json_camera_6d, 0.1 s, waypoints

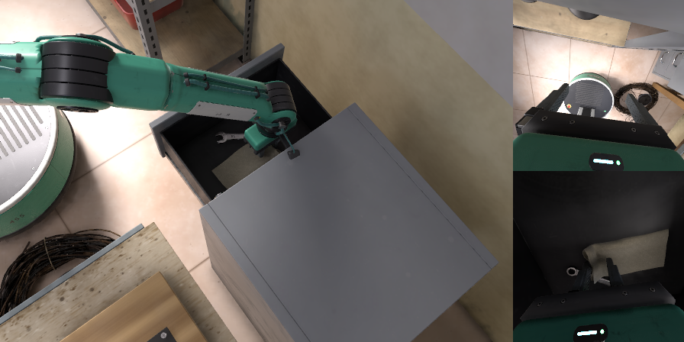R 24 -56 1097, -6 35 93, -79 55 -26, 30. L -442 -588 885, -6 35 94, 60 76 -24, 110. Camera 1035, 6 -35 -94
{"right": {"position": [0.024, -0.056, 1.097], "rotation": [0.609, 0.754, -0.245, -0.791, 0.554, -0.261], "gripper": 0.030}, "left": {"position": [-0.442, -0.588, 0.885], "rotation": [0.797, -0.548, 0.253, 0.601, 0.761, -0.244], "gripper": 0.110}}

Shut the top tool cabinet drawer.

{"right": {"position": [0.031, -0.070, 1.075], "rotation": [0.608, 0.754, -0.249, -0.791, 0.548, -0.272], "gripper": 0.030}, "left": {"position": [-0.442, -0.588, 0.885], "rotation": [0.797, -0.549, 0.252, 0.601, 0.761, -0.245], "gripper": 0.110}}
